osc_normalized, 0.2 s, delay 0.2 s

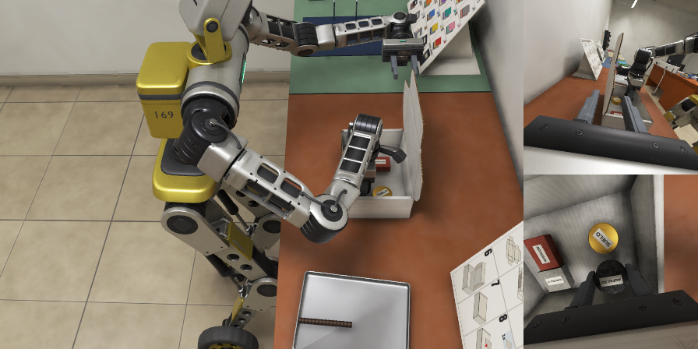R 399 -50 53, -1 0 -100, 1 -100 0, 51. L 519 229 201, 1 -100 -9, -100 -1 -1, 40. Base. Camera 298 -1066 1221, -11 67 -74, 99 8 -7

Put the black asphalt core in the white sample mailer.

[-0.001, 0.001, -0.060, 0.000, 0.000, 0.000, 0.25, 0.000, 0.000, 0.000, 0.000, 0.000, 0.000, 0.26, 0.000, 0.000, 0.000]
